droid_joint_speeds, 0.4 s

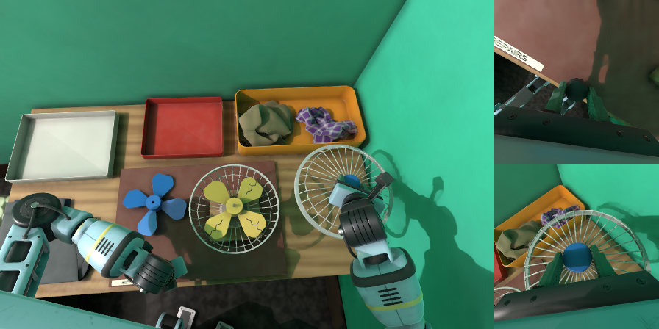R joints 96 44 -61 94 -133 76 46, 680 -287 1048, 70 -3 -72, -5 -100 0, 50. L joints 90 34 -96 131 -116 89 143, 301 104 824, -1 0 -100, 70 -71 -1, 37. Torso joints 437. Base. Camera 375 -83 1729, 35 10 -93, 34 -94 3

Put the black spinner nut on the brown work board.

[0.00, 0.00, 0.00, 0.00, 0.00, 0.00, 0.00, 0.65, -0.11, -0.01, -0.08, -0.10, -0.15, -0.08, -0.05, 0.72, 0.000, 0.000, 0.000, 0.000]
